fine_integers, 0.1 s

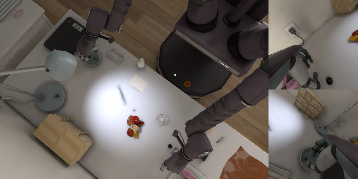R 574 -460 63, -6 -4 -100, 99 -9 -6, 17, tips 15 26 140, 21 58 141, 4 58 140, -12 59 136, -28 61 121. L 745 149 34, 1 0 -100, -100 5 -1, 17, tips 15 -18 122, 15 -66 123, 6 -35 80, -9 -32 70, -22 -32 63. Camera 735 -71 1034, -15 -11 -98, -61 79 0
57362,-45963,6304,-23037,-21110,1110,1654,1474,2620,13961,2128,5770,14072,447,5778,14035,-1234,5853,13582,-2771,6096,12069,74514,14894,3386,-21584,22781,-129,1723,1489,-1809,12168,1534,-6564,12268,637,-3501,8040,-884,-3230,6995,-2228,-3165,6303

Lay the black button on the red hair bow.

56480,-46650,10777,-23060,-21132,567,2544,1474,2120,13961,2128,6270,14072,447,6278,14035,-1234,6353,13582,-2771,6596,12069,70568,13644,3016,-21672,22690,52,1746,1490,-1757,12168,1525,-6543,12185,657,-3505,8080,-884,-3228,6933,-2230,-3164,6311
